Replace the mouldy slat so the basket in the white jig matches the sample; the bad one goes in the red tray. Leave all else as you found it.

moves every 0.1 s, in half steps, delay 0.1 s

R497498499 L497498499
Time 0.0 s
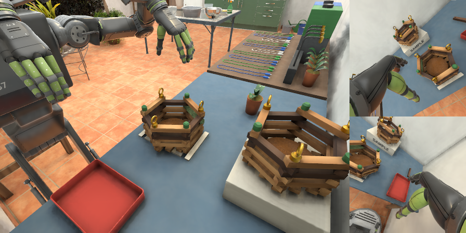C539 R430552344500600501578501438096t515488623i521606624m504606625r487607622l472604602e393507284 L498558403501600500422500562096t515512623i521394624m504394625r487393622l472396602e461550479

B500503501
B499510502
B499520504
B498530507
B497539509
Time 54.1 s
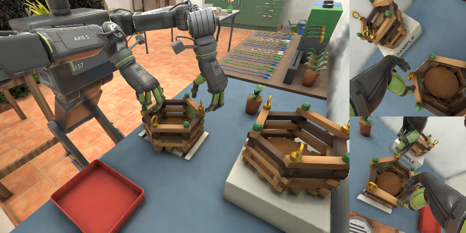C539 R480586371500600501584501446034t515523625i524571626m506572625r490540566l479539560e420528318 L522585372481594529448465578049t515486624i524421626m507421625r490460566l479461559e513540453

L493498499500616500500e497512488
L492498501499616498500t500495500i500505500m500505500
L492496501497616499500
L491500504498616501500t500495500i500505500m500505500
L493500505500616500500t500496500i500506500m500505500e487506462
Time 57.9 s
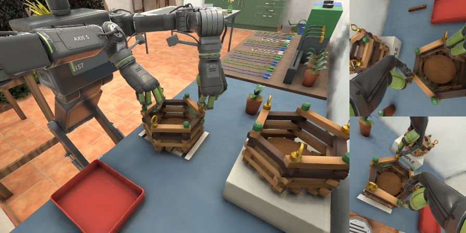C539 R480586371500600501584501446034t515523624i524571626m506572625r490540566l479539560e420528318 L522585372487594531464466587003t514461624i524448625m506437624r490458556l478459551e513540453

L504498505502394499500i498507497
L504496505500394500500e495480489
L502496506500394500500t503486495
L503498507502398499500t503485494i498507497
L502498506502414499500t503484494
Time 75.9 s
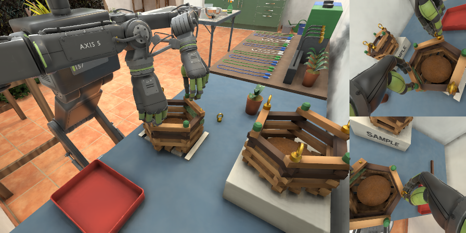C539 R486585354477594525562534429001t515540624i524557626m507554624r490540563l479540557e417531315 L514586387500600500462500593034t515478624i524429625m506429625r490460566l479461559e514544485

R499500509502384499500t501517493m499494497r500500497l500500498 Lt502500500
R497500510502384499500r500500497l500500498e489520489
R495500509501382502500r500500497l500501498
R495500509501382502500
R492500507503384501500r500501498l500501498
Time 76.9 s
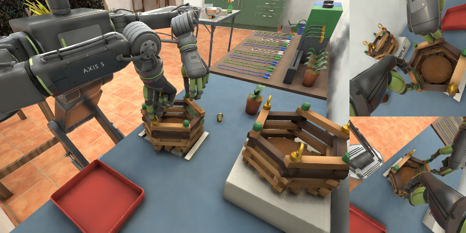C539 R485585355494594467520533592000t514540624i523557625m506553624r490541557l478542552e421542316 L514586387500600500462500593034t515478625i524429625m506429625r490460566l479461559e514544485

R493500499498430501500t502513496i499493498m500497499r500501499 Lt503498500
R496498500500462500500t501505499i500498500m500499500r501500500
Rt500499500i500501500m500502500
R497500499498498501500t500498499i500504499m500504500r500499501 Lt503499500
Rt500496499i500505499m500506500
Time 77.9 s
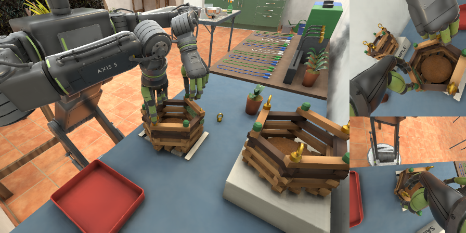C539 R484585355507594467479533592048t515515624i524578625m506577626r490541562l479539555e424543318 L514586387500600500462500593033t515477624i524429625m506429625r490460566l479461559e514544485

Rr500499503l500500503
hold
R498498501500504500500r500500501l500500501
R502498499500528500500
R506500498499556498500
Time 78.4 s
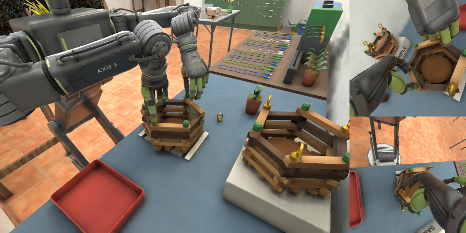C539 R484585355506594467483534593050t515514624i524579625m506579625r490540566l478539559e423543317 L514586387500600500462500593033t515477624i524429625m506429625r490460566l479461559e514544485

R506500498499584498500e480488487 L496510500t502500500
R504500498500604500500
R503498497500612500500
R502496495499616498500
R502498495499616498500e478476489
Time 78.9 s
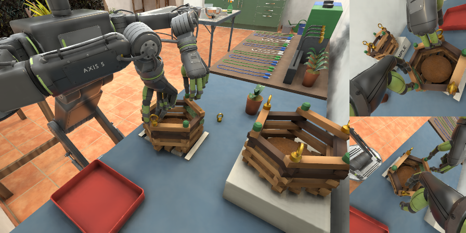C539 R485585354478594474561534571050t515514624i524579625m506579625r490540566l478539559e417540313 L514586387500600500462500593033t516477624i524429625m506429625r490460566l479461559e514544485

R502498495499616498500
R500500494500616500500 Lt501500500
R498500494500616500500t500505500i500495500m500495500e497474503
R498498494499616498500
R498498494497616499500t500505500i500495500
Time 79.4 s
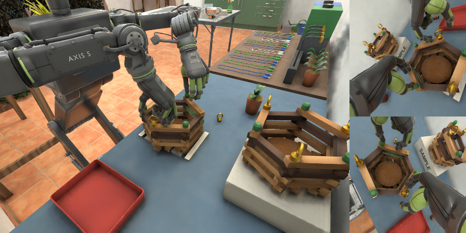C539 R485585354467594508591534477045t515516624i524577625m506576625r490540566l478539559e415533313 L514586387500600500462500593033t516477624i524429625m506429625r490460566l479461559e514544485

R495498493498616501500t500504500i500496500m500496500 Lt500500501
R494498496500614500500i500496500m500496500e523482519 Lt500501501
R495498498499596498500t500503500i500496500m500496500
R495498498497570499500t500503500i500496500m500496500
R496498500500538500500t500503500i500496500m500496500
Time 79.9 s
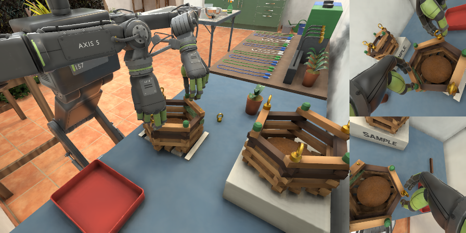C539 R485585354489594532531534411033t515522624i524570625m506570625r490540566l478539559e419529317 L514586387500600500462500593034t515478624i524429625m506429625r490460566l479461559e514544485

R498498501t500503500i500496500m500496500
Rt499503500i500496500m500496500
Rt499503500i500496500m500496500
Rt500503500i500496500m500496500 Lt502499501
Rt500498500i500496500m500496500
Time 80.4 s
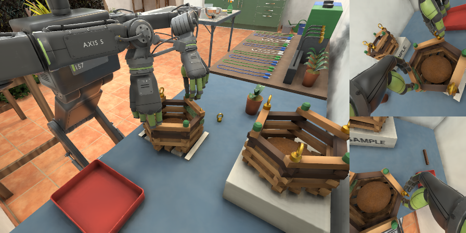C539 R485585354493594533521534408023t515526624i524563625m506564625r490540566l478539559e420529317 L514586387500600500462500593034t514478624i524429625m506429625r490460566l479461559e514544485

Ri500496500m500496500
Ri500496500m500496500
Ri500495500m500495500
Ri500495500m500495500 Lt502499500
Ri500501500m500495500
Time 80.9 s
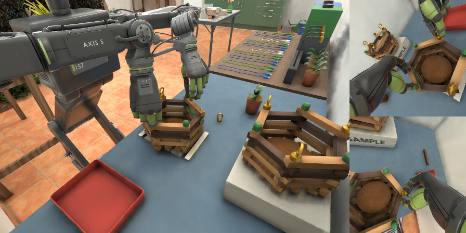C539 R485585354493594533521534408019t515524624i524558626m506557625r490540566l478539559e420529317 L514586387500600500462500593034t514478625i524429625m506429625r490460566l479461559e514544485

Rm500495500 Lt503499499
Rt500503500i499497499m500500499
Rt501509499i499493499m500498498r500500499l501500499
Rt501515497i499491498m499495497r500500497l501500497
Rt501516496i498490497m499493497 Lt503498500
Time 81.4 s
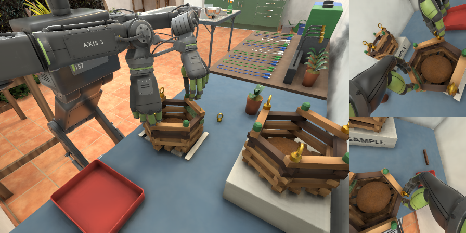C539 R485585353493594533521534408010t515530624i524556626m506553624r490540565l479539559e420529317 L514586387500600500462500593035t514479624i524429625m506429625r490460566l479461559e514544485

Rt501510497r500500497l501500497
R497498503500500500500t501510497i498490496m500493497r500500497
Rl500500498 Lt504497500
Ri498490497r500500497l500500498
R500498504500486500500t500510497i498491497m499493497l500500498
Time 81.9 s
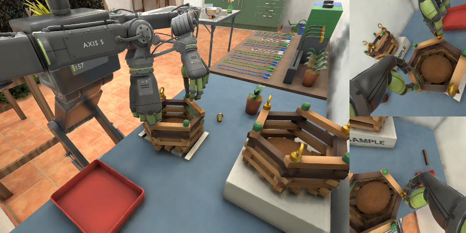C539 R485585353493594533521533408003t516535623i524553625m507552624r490540561l479539554e420529317 L514586387500600500462500593035t514479624i524429625m506429625r490460566l479461559e514544485

R502498506501460502500r500501497l500501498 Lt504496500
R503498507503428501500i499492497e485504489
R504500509503402501500e478510483
R503500512503388501500m499492496r499501499l500501499e481514484
R501500513503382501500 Lt505496501
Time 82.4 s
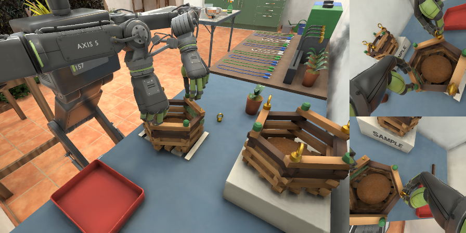C539 R486585353475594522569534436002t516535623i524553626m506552625r490541557l479540552e416531315 L514586387500600500462500593035t514479624i524429625m506429625r490460566l479461559e514544485

R499498513503382501500
R497498514503382501500r500501499l500501499 Lt505495500
R494498513503382501500e503526497
R492498512503382501500e510522503
R489498511503382501500e515526505
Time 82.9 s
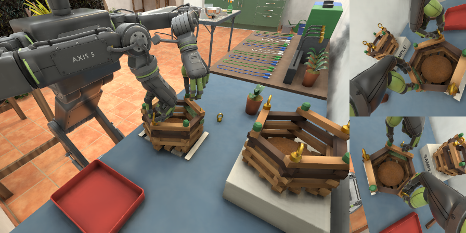C539 R487585355468594487588534533002t515535623i524553626m505551624r490542556l478542551e416538313 L514586387500600500462500593034t515478625i524429625m506429625r490460566l479461559e514544486

R487498510503382501500e521526509
R487498505503382501500e522518513 Lt504496500
R486498503501382502500e526514517
R487496501501394502500e530510520 Lt503496499
R488496498501416502500
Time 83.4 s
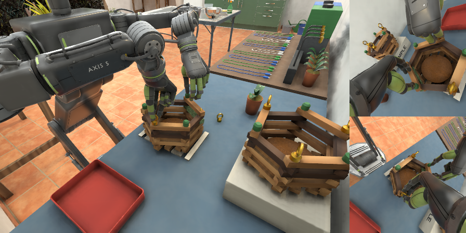C539 R485585356497594466510534594002t515534623i524552625m505550624r490542556l478542551e423542317 L514586387500600500462500593033t516477625i524429625m506429625r490460566l479461559e514544486

R492498497500446500500t501506499i499497499m500497499
R495498498500476500500t500501500i500501500m500501500
Rt500498500i500502500m500503500
Rt500497499i500504500m500505500 Lt503497500
Rt500490500i501515500m500515501r500499502l500499501
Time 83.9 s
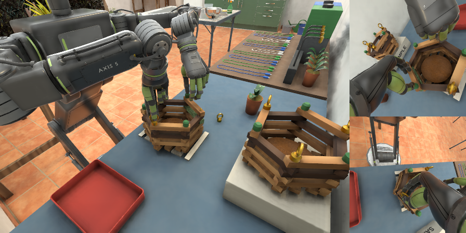C539 R485585356508594468479533592006t515532624i524554626m505552624r490542556l478542551e424543318 L514586387500600500462500593033t515477624i524429625m506429625r490460566l479461559e514544485

Rt500476500i501525499m500525501r500497503l501497503
Rt500482501i499521500m500522501r500499506l500499504
Rt500493501r500499504l500499503
Ri499503500m501505500r500500503l501499505 Lt502498500
Rr500500502
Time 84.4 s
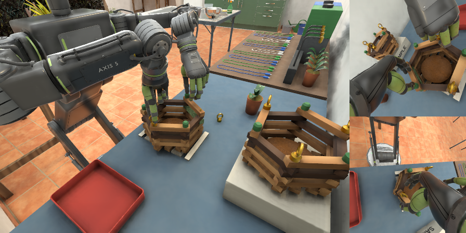C539 R485585356508594467479534592051t515513624i524579625m505578625r490540562l478540555e424543318 L514586387500600500462500593033t516477624i524429625m506429625r490460566l479461559e514544485

R499498498500516500500r500500502l501500504
R501498497500540500500r500500502l500500502 Lt501499501
R503500497500570500500r500500502
R503500497499596498500r500500502e474484483 Lt500499501
R505498496497610499500
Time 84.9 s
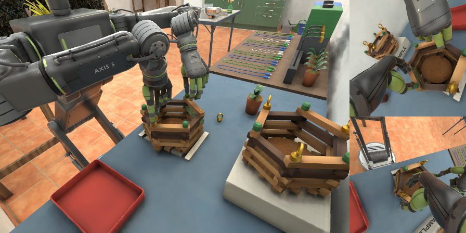C539 R485585355494594467516534593050t515515625i524579625m506579625r490540565l479539559e421542315 L514586387500600500462500593033t516477625i524429625m506429625r490460566l479461559e514544485

R505498496500616500500 Lt500499500
R502500495500616500500
R502498495499616498500 Lt500500499
R500498496499616498500e485472495
R500498494499616498500
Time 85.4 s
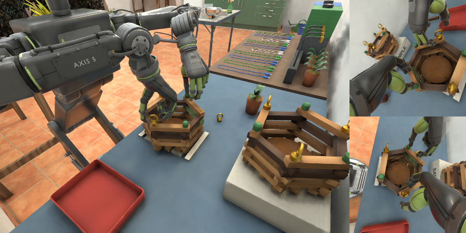C539 R485585355467594490590534528050t515515625i524579625m506579625r490540566l479539560e415536313 L514586387500600500462500593033t515477624i524429625m506429625r490460566l479461559e514544485

R499498492499616498500t500505500i500495500m500495500
R498498494500616500500e509474511 Lt500500501
R496498495500616500500t500505499i500495500m500495500
R494498496497616499500t500505499i500495500m500495500
R494498496497604499500t500504500i500495500m500495500
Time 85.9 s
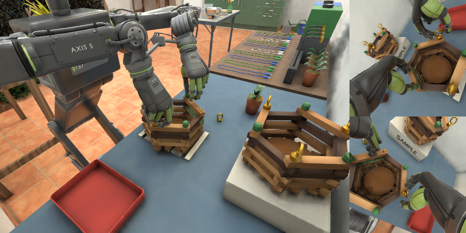C539 R485585354476594525565534433039t515520624i524574625m506574625r490540566l479539560e417530315 L514586387500600500462500593034t514478624i524429625m506429625r490460566l479461559e514544485

R495498498500584500500t500503500i500495500m500495500e517486515
R496498500500554500500t500503500i500495500m500495500
R497498499500524500500t500504500i500495500m500495500
Ri500495500m500495500
Rt500504500i500495500m500495500 Lt502499500
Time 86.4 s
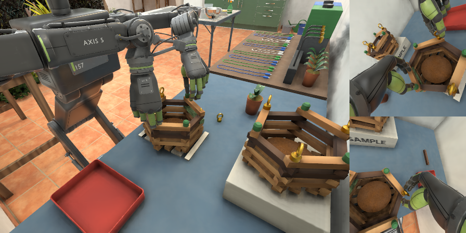C539 R485585354493594533521534408025t515526624i524565625m506566625r490540566l479539560e420528318 L514586387500600500462500593034t514478625i524429625m506429625r490460566l479461559e514544485

Rt500504500i500495500m500495500
R498498501t500504500i500495500m500495500 Lt502498500
Rt500504500i500495500m500495500
Rt500504500i500495500m500495500
Rt500504500i499500500m500495500 Lt502498500
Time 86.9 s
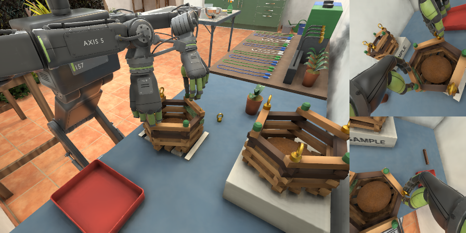C539 R485585354493594533521534408012t515531624i524559626m506558625r490540566l479539560e420528318 L514586387500600500462500593034t514478624i524429625m506429625r490460566l479461559e514544485

Rt500504500i499501499m500495500 Lt503498500
Rt500505500m500499500
Rt500505500
Rt500505500
R499500503500484500500t500502499m500496498
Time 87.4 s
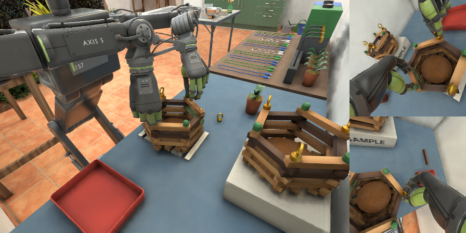C539 R485585354493594533521534408006t515537625i523559625m506556626r490540566l479539560e420528318 L514586387500600500462500593034t514478624i524429625m506429625r490460566l479461559e514544485

R501500502500460500500t500508497i500497499m500493497r500500498l500500498 Lt503498500
R503500503500430500500t501513495i499493498m499490496r500500497l501500497
R504498505503404501500t501515494i499492497m499491496r500500497
R503498507503388501500r500500497l501501497e481514484
R502500510502384499500r500500497e483518485 Lt504497500
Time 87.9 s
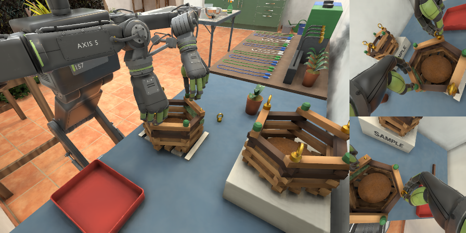C539 R485585354474594523569534437002t516539624i523559625m506554625r490540563l479539557e416531314 L514586387500600500462500593034t514478624i524429625m506429625r490460566l479461559e514544485

R500498511502384499500i499493498r500500497l500500498e486522486
R498498512503384501500r500500497l500500498e494524491
R496498510503384501500e503526497
R494498511503384501500t500513495r500501498l500501498e512528502
R491498510503384503500e517528506 Lt504496499
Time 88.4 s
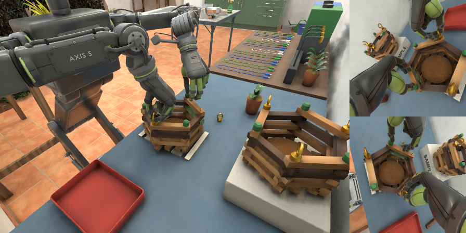C539 R486585354469594487588534533001t516540623i523558625m506554625r490540559l479540553e415537313 L514586387500600500462500593035t515479625i524429625m506429625r490460566l479461559e514544485

R490498508503384503500e524520512
R489498509501382502500t500513495r500501498l500501499
R487496505501382502500 Lt504495500
R488496503502396504500
R490496502501418502500r499502499l500501499
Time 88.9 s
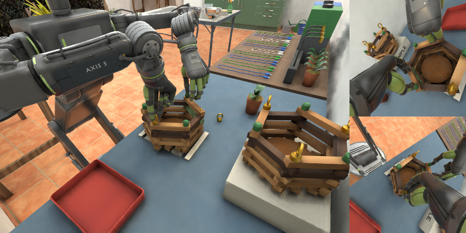C539 R485585355497594467511534594001t516540623i523558625m506554625r490541556l478541551e422543316 L514586387500600500462500593034t515478624i524429625m506429625r490460566l479461559e514544486

R492496501499446503500t500507498i499497499m500496498r500501500
R494496500499474503500t500501500i500501500m500501500r500499500l500500501e510492509
Rt500498500i500503500m500503500l500499501
Rt500497499i500504500m500505500
Rt500490499i500510500m500513500r500499502l501499502 Lt504496500
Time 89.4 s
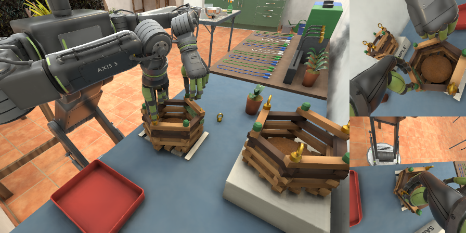C539 R485585355508594467479534592006t516536624i523560625m506555625r490541556l478541552e424542318 L514586387500600500462500593033t515477624i524429625m506429625r490460566l479461559e514544485

Rt500476500i501521501m500523501r500499504l501499504
Ri501516500m500519500r500499507
R497500499t499488500i500509500m500511500 Lt502498500
Rr500500504l500500502
Lt501499500
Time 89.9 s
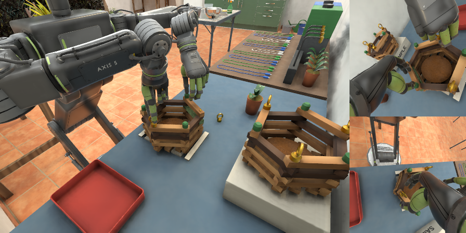C539 R485585355508594467479534592050t515514624i524579625m506578625r490540563l478540556e424542318 L514586387500600500462500593032t517475624i524429625m506429625r490460566l479461559e514544485

Rr500500502l500500502 Lt500500501
hold
R499498498500516500500t500500501l500500501
R502498499500542500500r500501501 Lt499501500
R503500501499570498500l501499502
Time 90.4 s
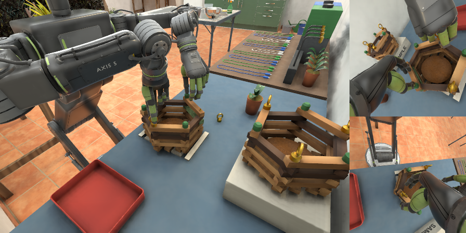C539 R485585355502594466493534594050t515514625i523579625m506579625r490540566l478540558e423542317 L514586387500600500462500593032t516476625i524429625m506429625r490460566l479461559e514544485

R504500498499594498500 Lt499501500
R505498496500610500500e471486482
R503498497500616500500
R503498497499616498500
R502500495499616498500e479476491
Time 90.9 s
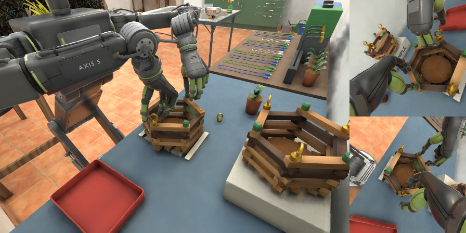C539 R485585355473594480576534556050t515514625i523579625m506579625r490540566l479539560e416539313 L514586387500600500462500593034t514478625i524429625m506429625r490460566l479461559e514544485

R501498493499616498500
R500498494500616500500
R498498494500616500500t500505500i500495500m500495500e500472506 Lt502499500
R496498495499616498500
R495498493497618499500t500505500i500495500m500495500
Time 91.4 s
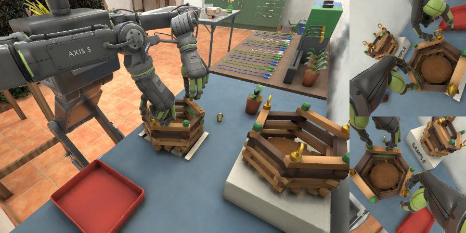C539 R485585354470594516584534458043t515517625i523576625m506575625r490540566l479539560e415532314 L514586387500600500462500593034t514478624i524429625m506429625r490460566l479461559e514544485

R494498496498616501500t500505500i500496500m500495500e520478518
R495498498500604500500t500505500i500496500m500495500 Lt502499500
R495498498500582500500t500505500i500496500m500495500
R497498497498554501500t500505499i500496500m500495500
R497498499500524500500t500506499i500496500m500495500
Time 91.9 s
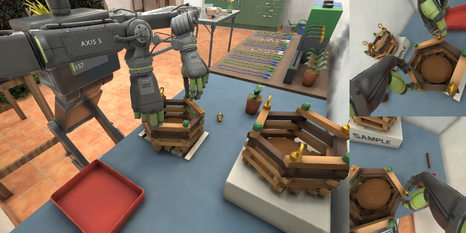C539 R485585354491594533523534409029t515525625i523569625m506567625r490540566l479539560e420528318 L514586387500600500462500593034t515478624i524429625m506429625r490460566l479461559e514544485

R498498501500506500500t500505500i500496500m500495500
Ri500496500m500495500
Rt500503500i500496500m500495500
Rt500504500i500496500m500495500
Rt500505500i500496500m500495500
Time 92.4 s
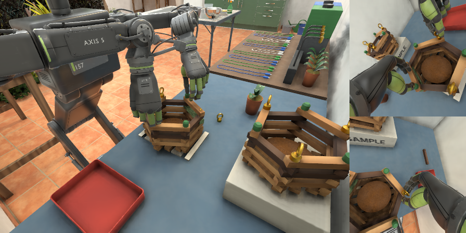C539 R485585354492594533521534408016t515531624i523563625m506559625r490540566l479539560e420528318 L514586387500600500462500593034t515478624i524429625m506429625r490460566l479461559e514544485

Rt500504500i500496500m500495500
Rt500505500i500501500m500495500
Rt500505500i500501500m500499500
Rt500505500
Rt500505500m500500499
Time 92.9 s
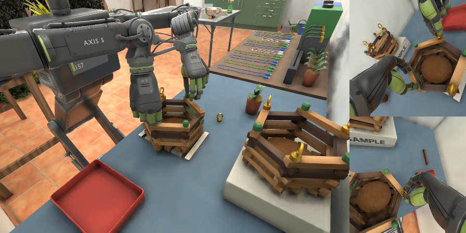C539 R485585354492594533521534408006t515538625i524563626m506556626r490540566l479539560e420528318 L514586387500600500462500593034t515478624i524429625m506429625r490460566l479461559e514544485

Rt500505500
R498500501500486500500t500505498i500497499m500495498r500500499l500500499
R500500500500460500500t501511495i499493498m499491496r500500497l500500497 Lt502499501
R501500502502430499500t501516493i499491497m499489495e485504489
R502498504503404501500r500500497l501500497
R502498506503388501500t500514494m500491496r500500497
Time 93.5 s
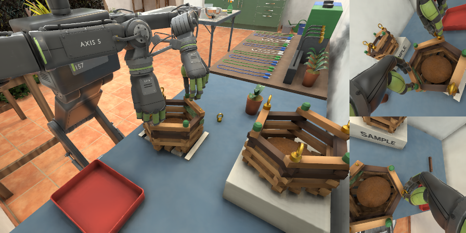C539 R485585354480594527554534423003t517541624i524561625m506555625r490540564l479539557e417529315 L514586387500600500462500593034t515478625i524429625m506429625r490460566l479461559e514544485

R501498508502384499500l501500498e480522482 Lt502499500
R499498507502384499500t499514494r500500497l500500498e486522486
R497498510503384501500
R495500509503382501500t498514495r499500497l500500498
R493498509503382501500e509524501
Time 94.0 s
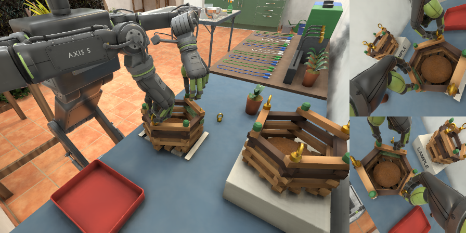C539 R485585354467594494593534513002t517541623i524561625m506555625r491540560l479539554e414536312 L514586387500600500462500593035t514479625i524429625m506429625r490460566l479461559e514544485

R490498508503384503500e516518507 Lt503498499
R490498506502384504500r500501498l500501499 Lt503497499
R489498505502384504500
R488498503502384504500
R488498503502396504500t498514494r500501499l500501499e526510517
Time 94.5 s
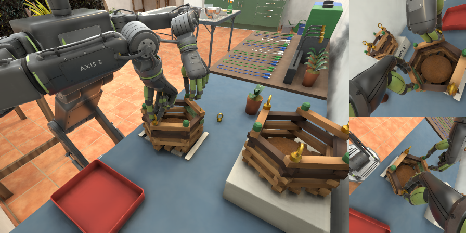C539 R485585354490594468530534589002t517541624i524561625m506555625r490541557l479540552e420542315 L514586387500600500462500593034t515478624i524429625m506429625r490460566l479461559e514544485

R489498500501416502500e524502516
R491498499499444503500t499507497i499497499m500496498
R493498499499476503500t501500500i500501500m500501500r500499500l500499501 Lt503497501
Rt500498500i500503500m500503500
R496498500t500497500i500505500m500505500
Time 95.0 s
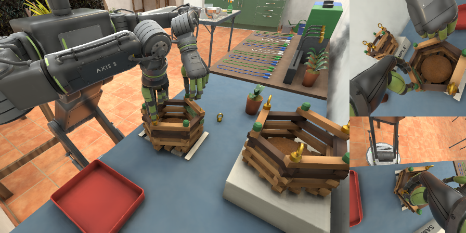C539 R485585355508594468479533592004t516539624i524561625m507555625r490541557l478541552e423542317 L514586387500600500462500593034t515478624i524429625m506429625r490460566l479461559e514544485

Rt500488500i500511500m500513500r500499502l501500502
Rt499476500i500521500m500523500r500499503l500500503
Ri500515500r500501505l500499503
R497498499i500505500r500500505l501498503
Rm500503500r500500504l501499503
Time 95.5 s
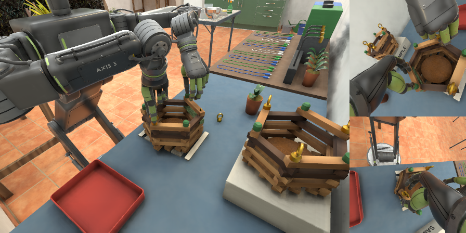C539 R485585355508594467479534592048t515517624i524581625m507578625r490540561l478539555e424542318 L514586387500600500462500593033t515477625i524429625m506429625r490460566l479461559e514544485

Rl501499502
R500498500500514500500r500500502l500500502 Lt502498499
R501500502500540500500r500500502
R503500501500570500500
R504500498497596499500l500501501e477486486 Lt502499500
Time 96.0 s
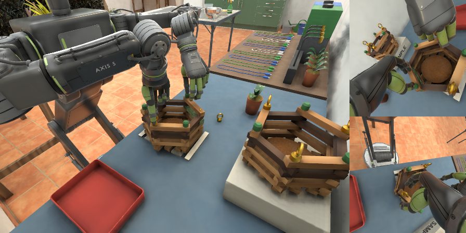C539 R485585355500594466499534594050t515514624i524579625m507580625r490540565l479538559e422542316 L514586387500600500462500593033t516477624i524429625m506429625r490460566l479461559e514544485

R505498496499610498500
R503498497499616498500
R502498495500616500500
R502498495499616498500e479472491 Lt501499501
R501498493499618498500
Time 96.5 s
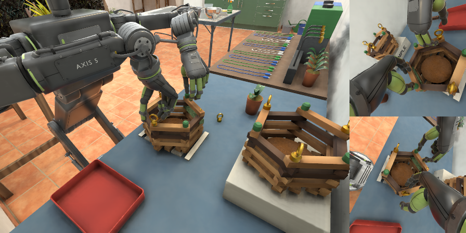C539 R485585354470594483581535547050t515514624i524579625m507580625r490540566l478539559e415537313 L514586387500600500462500593033t516477624i524429625m506429625r490460566l479461559e514544485

R500498494499616498500
R498500494500616500500t500505500i500496500m500495500e500474506
R497498493500616500500 Lt501500500
R497498493499618498500t500505500i500495500m500495500
R494498496497618499500t500504500i500496500m500495500e521476520
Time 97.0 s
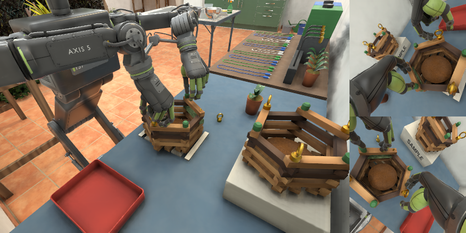C539 R485585354472594519579534448042t515518624i524575625m506575625r490540566l478539559e416530314 L514586387500600500462500593033t516477624i524429625m506429625r490460566l479461559e514544485

R493498499498604501500i500496500m500495500
R495496498500582500500t500503500i500496500m500495500
R497498499500554500500t500503500i500496500m500495500
R497498499t499503500i500496500m500496500 Lt500500501
R497500499500504500500t499503500i500496500m500495500
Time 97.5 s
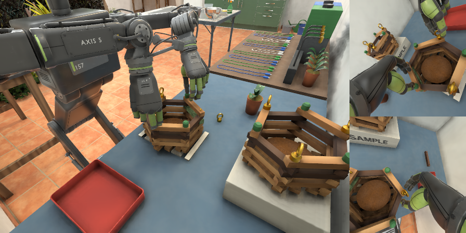C539 R485585354492594533521534408031t516523624i524569625m506567625r490540566l478539559e420527318 L514586387500600500462500593033t516477624i524429625m506429625r490460566l479461559e514544485

Rt500503500i500496500m500495500
R498498501500500500500t500504500i500496500m500495500 Lt501500500
R498498501i500496500m500495500
Rt500498500i500496500m500495500
Ri500496500m500495500
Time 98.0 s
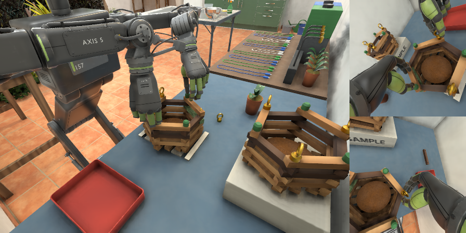C539 R485585354492594533521534408019t515527624i524562625m506560625r490540566l478539559e420527318 L514586387500600500462500593034t514478625i524429625m506429625r490460566l479461559e514544485

Ri500496500m500495500 Lt502499500
Ri500500501m500495500
Ri500501500m500495500
Rt500504500i500498499m500500499
Rt501509498i499495498m499498498r500501499l500500499 Lt503499499
